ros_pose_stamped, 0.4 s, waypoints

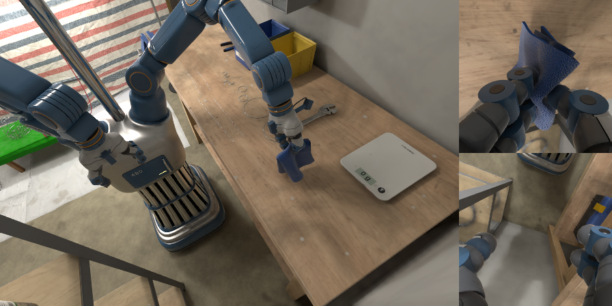R 370 0 185, 0 0 -100, -30 95 0, 79, tips 0 -51 116, 15 51 117, -15 50 118. L 527 444 134, 32 9 -94, 95 2 32, 1, tips 0 17 117, 18 -6 118, -13 -7 119. Camera 825 170 642, -58 18 -80, 47 87 -14
right_pose: {position: {x: 0.3703, y: 0.0004, z: 0.1853}, orientation: {x: -0.151, y: 0.989, z: 0.002, w: 0.001}}
right_gripper: {position: 0.0795}
right_thumb: {thumb_x: 0.0000, thumb_y: -0.0514, thumb_z: 0.1163}
right_index: {index_x: 0.0152, index_y: 0.0509, index_z: 0.1175}
right_middle: {middle_x: -0.0152, middle_y: 0.0504, middle_z: 0.1175}
left_pose: {position: {x: 0.5272, y: 0.4442, z: 0.1336}, orientation: {x: 0.685, y: 0.709, z: 0.145, w: 0.082}}
left_gripper: {position: 0.0009}
left_thumb: {thumb_x: 0.0000, thumb_y: 0.0170, thumb_z: 0.1170}
left_index: {index_x: 0.0182, index_y: -0.0058, index_z: 0.1185}
left_middle: {middle_x: -0.0127, middle_y: -0.0073, middle_z: 0.1192}

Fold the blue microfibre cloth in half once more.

right_pose: {position: {x: 0.3702, y: 0.0001, z: 0.1854}, orientation: {x: -0.151, y: 0.989, z: 0.002, w: 0.001}}
right_gripper: {position: 0.0798}
right_thumb: {thumb_x: 0.0000, thumb_y: -0.0511, thumb_z: 0.1162}
right_index: {index_x: 0.0152, index_y: 0.0508, index_z: 0.1176}
right_middle: {middle_x: -0.0152, middle_y: 0.0502, middle_z: 0.1174}
left_pose: {position: {x: 0.5358, y: 0.4497, z: 0.1372}, orientation: {x: 0.572, y: 0.796, z: 0.173, w: 0.100}}
left_gripper: {position: 0.0000}
left_thumb: {thumb_x: 0.0000, thumb_y: -0.0007, thumb_z: 0.1061}
left_index: {index_x: 0.0148, index_y: 0.0050, index_z: 0.1117}
left_middle: {middle_x: -0.0157, middle_y: 0.0055, middle_z: 0.1113}
